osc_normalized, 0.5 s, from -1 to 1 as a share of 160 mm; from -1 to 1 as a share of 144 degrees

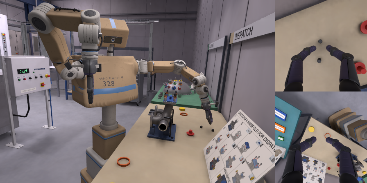R 375 -319 353, 0 0 -100, -86 50 0, 26, tips 0 -22 146, 0 21 147. L 490 548 72, 35 9 -93, 26 -97 0, 28, tips 0 23 146, 0 -22 147. Base. Camera 948 -607 523, -72 66 -22, 67 74 4

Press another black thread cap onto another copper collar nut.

[0.000, 0.000, 0.000, 0.000, 0.000, 0.000, 0.58, 0.000, 0.000, 0.000, 0.000, 0.000, 0.000, -0.009, 0.022, -0.039, 0.000, -0.002, 0.000, 0.56, 0.000, 0.000, 0.000, 0.000, 0.000, 0.000, 0.000, 0.000, 0.000]
